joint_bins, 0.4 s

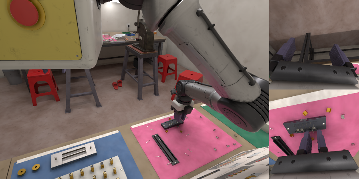R joints -33 43 7 102 42 -71 -17, 219 -493 52, 0 0 -100, 34 -94 0, 18. L joints 34 22 -40 86 37 -100 35, 537 187 182, 0 0 -100, 0 -100 0, 94. Torso joints 546. Base. Camera -339 -189 554, 86 -11 -51, -10 -99 3

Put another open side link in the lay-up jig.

119 140 143 103 153 143 94 49 128 128 128 128 128 128 128 255 128 128 128 128
